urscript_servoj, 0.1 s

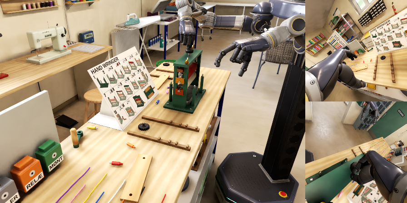R joints 21 93 -65 63 108 -87 -44, 538 -33 283, 0 -1 -100, 1 100 -1, 0, tips 15 26 124, 20 35 113, 6 43 73, -10 40 65, -21 39 59. L joints 88 80 -60 115 69 -64 24, 490 360 317, 42 0 -91, -91 0 -42, 86, tips 15 4 124, 24 -97 125, 6 -98 126, -10 -40 66, -21 -39 59. Torso joints 604. Base. Camera 848 1119 600, -9 -88 -47, -99 11 0
servoj([0.3708, 1.6203, -1.1430, 1.0980, 1.8777, -1.5236, -0.7705]) # right
rq_move(255) # right
set_thumb([0.015, 0.026, 0.124]) # right
set_index([0.020, 0.035, 0.113]) # right
set_middle([0.006, 0.043, 0.073]) # right
set_ring([-0.010, 0.040, 0.065]) # right
set_little([-0.021, 0.039, 0.059]) # right
servoj([1.5337, 1.3977, -1.0512, 2.0002, 1.1967, -1.1144, 0.4191]) # left
rq_move(26) # left
set_thumb([0.015, 0.004, 0.124]) # left
set_index([0.024, -0.097, 0.125]) # left
set_middle([0.006, -0.098, 0.126]) # left
set_ring([-0.010, -0.040, 0.066]) # left
set_little([-0.021, -0.039, 0.059]) # left
set_torso([0.604])
set_base([0.000, 0.000, 0.0000])

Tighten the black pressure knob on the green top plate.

servoj([0.3556, 1.6164, -1.1494, 1.0961, 1.8759, -1.5094, -0.7666]) # right
rq_move(210) # right
set_thumb([0.016, 0.030, 0.125]) # right
set_index([0.012, 0.081, 0.126]) # right
set_middle([0.006, 0.044, 0.075]) # right
set_ring([-0.011, 0.040, 0.066]) # right
servoj([1.5347, 1.3947, -1.0525, 1.9946, 1.1991, -1.1114, 0.4115]) # left
set_base([0.000, 0.000, -0.0007])
